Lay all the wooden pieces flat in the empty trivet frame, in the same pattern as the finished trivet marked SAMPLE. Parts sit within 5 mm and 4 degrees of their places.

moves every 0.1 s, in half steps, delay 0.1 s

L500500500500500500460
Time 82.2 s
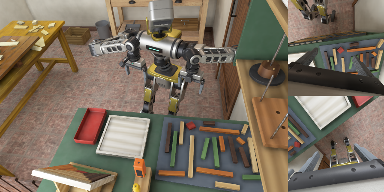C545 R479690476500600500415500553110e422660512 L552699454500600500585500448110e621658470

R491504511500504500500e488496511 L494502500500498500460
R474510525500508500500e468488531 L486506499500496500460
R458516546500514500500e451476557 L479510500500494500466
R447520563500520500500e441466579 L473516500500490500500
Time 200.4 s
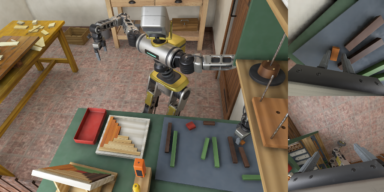C545 R407718578500600500527500596110e451677634 L617754401500600500414500448035e624669466

hold
hold
L504498502
L507496505500500500477
L507498505
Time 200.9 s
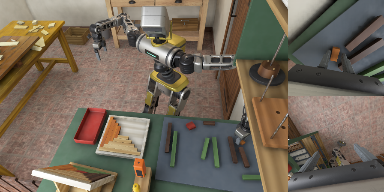C545 R407718578500600500527500596110e451677634 L618754402500600500414500448021e624668467

hold
L500500500
hold
hold
L501492501
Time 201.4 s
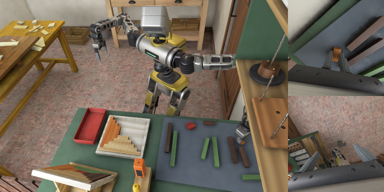C545 R407718578500600500527500596110e451677634 L618754402500600500414500448021e624668467

L501484501
L501476499
L497470497
L480472502500502500500
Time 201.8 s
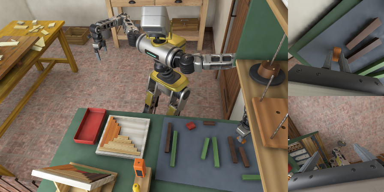C545 R407718578500600500527500596110e451677634 L618749402500600500414500448021e624667468

L456478504500506500500
L430484503500508500500e499496496
L412488503501510499500e497500487
L405492507500512500500e494500478
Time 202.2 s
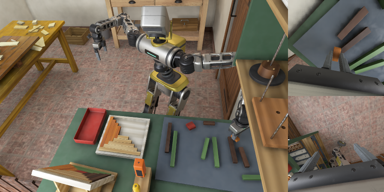C545 R407718578500600500527500596110e451677634 L604745402501600500411500454021e623665467

L403494511501512501500e494500476
L403496508501512501500e492504467
L405498504500512500500
L405500507500512500500
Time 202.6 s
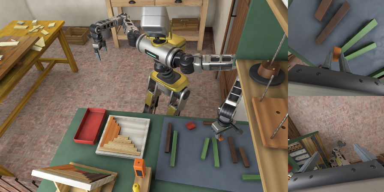C545 R407718578500600500527500596110e451677634 L582744404501600500407500462021e621666460

L404502510500512500500
L403504511501512501500
L403506511501512501500
L403502511500512500500
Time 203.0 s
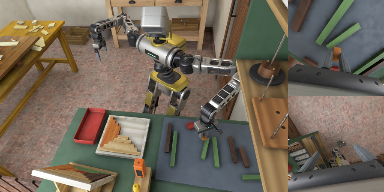C545 R407718578500600500527500596110e451677634 L561745407500600500404500471021e616669447

L403498511499512501500
L407498510499512501500
L412498509500512500500
L410500513501512501500
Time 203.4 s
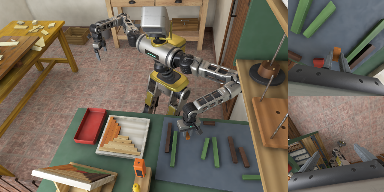C545 R407718578500600500527500596110e451677634 L540744409500600500402500480021e606676433

L407502516501510501500
L408500517500510500500
L408498514500512500500
L410496513500512500500e418522453
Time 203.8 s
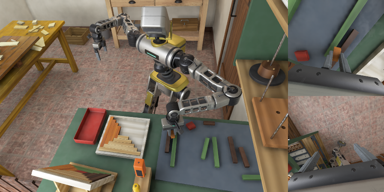C545 R407718578500600500527500596110e451677634 L519744412500600500401500489021e591684420

L408496514499512501500
L404498516499512501500
L404498516500512500500
L405498517500512500500
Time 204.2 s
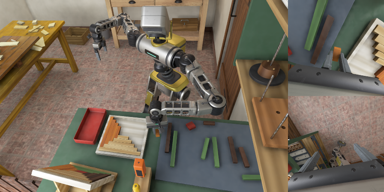C545 R407718578500600500527500596110e451677634 L498743416501600500400501498021e570688412

L408500517500512500500
L407502516499512501500e407506492
L404502516500512503500
L405502517501512501500
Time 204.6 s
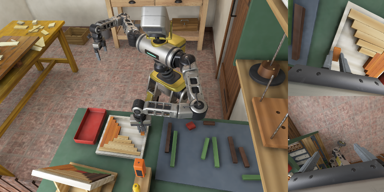C545 R407718578500600500527500596110e451677634 L477744419500600500400500507021e548690410

L408504520500512500500
L409504522499512501500
L414506520499510501500
L431510513499508501500
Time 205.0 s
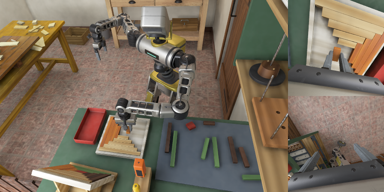C545 R407718578500600500527500596110e451677634 L457745424501600500401501516021e528691414

L453512507500506503500
L476512503
L494512500500502500500
hold
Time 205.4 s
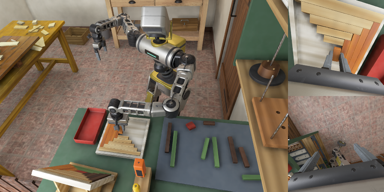C545 R407718578500600500527500596110e451677634 L450747425500600500402500519021e522692417

hold
L500500500
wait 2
L499504499500498500500
L496508496
L496514498500498500500
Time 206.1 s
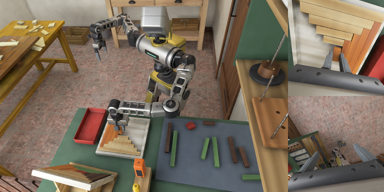C545 R407718578500600500527500596110e451677634 L450748425500600500402500518021e522693417

L497516500
L496510496
L495504491
L493502493
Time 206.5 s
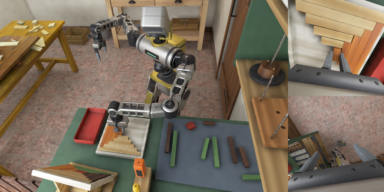C545 R407718578500600500527500596110e451677634 L449751424500600500402500518021e521694418

L493500498
hold
L496500498
hold
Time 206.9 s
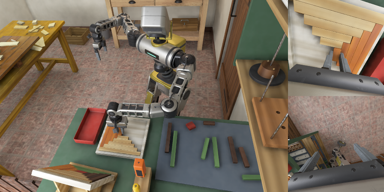C545 R407718578500600500527500596110e451677634 L449751424501600500402501518021e520694418

hold
L496500498499500501514
L496500498499500501509
hold
hold
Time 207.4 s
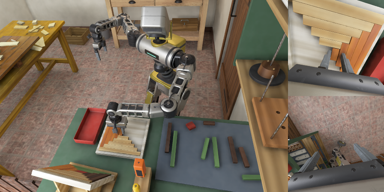C545 R407718578500600500527500596110e451677634 L448751423500600500402500518030e520694418

L500496500
L500490500
L501482501
L501474501
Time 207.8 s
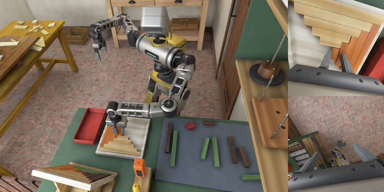C545 R407718578500600500527500596110e451677634 L448749424500600500402500518030e520693418

L501478499
L500490500
hold
hold
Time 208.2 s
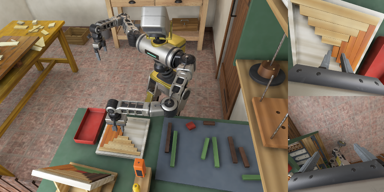C545 R407718578500600500527500596110e451677634 L448746424500600500402500518030e520692417

hold
Le500488497
Le500470494
Le500460494
Le497458497
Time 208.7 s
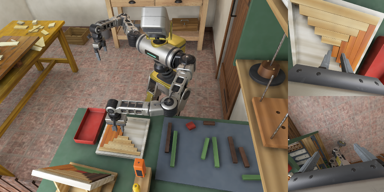C545 R407718578500600500527500596110e451678634 L448746424500600500402500518030e520686417

Le499458499
Le497458500
Le496468501
hold
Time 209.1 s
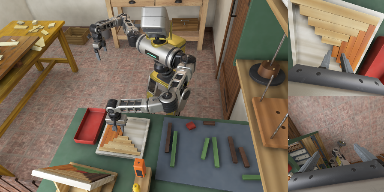C545 R407718578500600500527500596110e451677634 L448746424500600500402500518030e519678417

hold
hold
hold
L523496499501496501530
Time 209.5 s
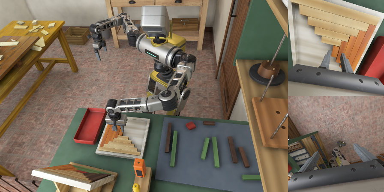C545 R407718578500600500527500596110e451676634 L448746424500600500402500518030e519677417

L548496497503492500500
L573496494503488500500
L587496492503486500500
L594498491504486499500
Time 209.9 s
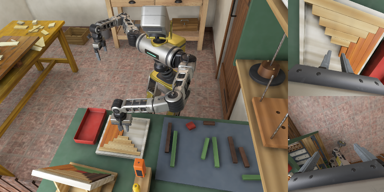C545 R407718578500600500527500596110e451676634 L460745423500600501401499511030e533676411

L598500493504484499500
L599500495503484497500
L599502495503484497500
L597502497504484499500
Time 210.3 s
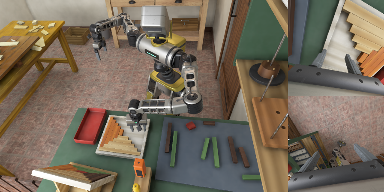C545 R407718578500600500527500596110e451676634 L482745421500600503400500499060e555676409

L594500500504486499500
L593498503503486500500
L594496507503484500500
L594498507504484499500
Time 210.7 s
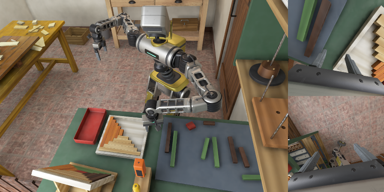C545 R407718578500600500527500596110e451676634 L503745422499600506401499487060e578677414

L593500508504484499500
L594502513504484499500
L595502517503486500500
L595500520503486500500e593516581
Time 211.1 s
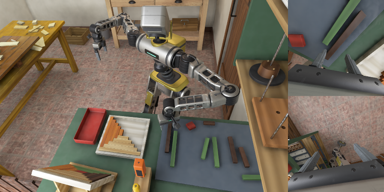C545 R407718578500600500527500596110e451676634 L524745424497600508403500475060e600679427

Re496512501 L596500521503484500500e587520592
L593506524504484499500e578516600
L585512523503486500500e564508599
L567518521503488500500e542504580
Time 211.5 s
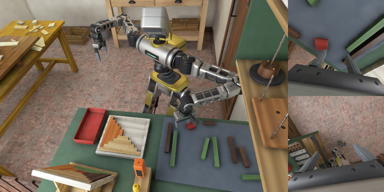C545 R407718578500600500527500596110e451677634 L545746429496599510407500464060e617682449

L544522517501492499500e525500553
L521528508e509500522
L508530503
L500524500
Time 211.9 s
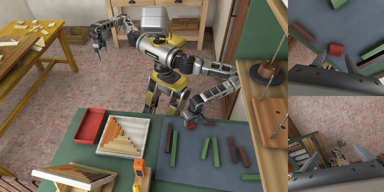C545 R407718578500600500527500596110e451677634 L554751432495599511409500459060e621682456

L500518500
hold
L500502500
hold
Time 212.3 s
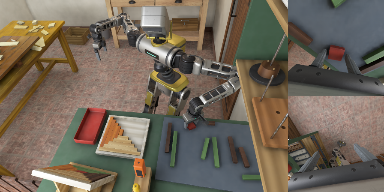C545 R407718578500600500527500596110e451677634 L554754432495599511409500459060e620682455

hold
L500500500501500501474
hold
hold
hold
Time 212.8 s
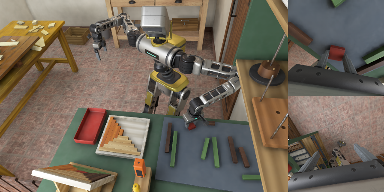C545 R407718578500600500527500596110e451677634 L554754432495599511409500459043e620682455

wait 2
L500494500
L503486500
L501478499
L496470498
